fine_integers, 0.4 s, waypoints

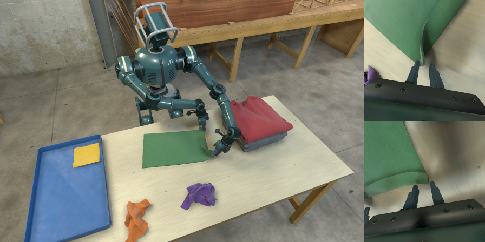R 371 215 841, 7 21 -98, -94 33 1, 30. L 606 185 831, -10 -43 -90, -19 89 -41, 25. Base. Camera 1317 -288 1938, -67 24 -70, 34 94 0
37094,21506,84064,-17041,24158,1968,3001,60563,18543,83111,2491,-29208,6537,2504,0,0,0

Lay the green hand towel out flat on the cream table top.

37124,21477,87287,-16725,24420,2026,3001,61177,20641,83302,3333,-29625,5200,2503,1,-16,-1
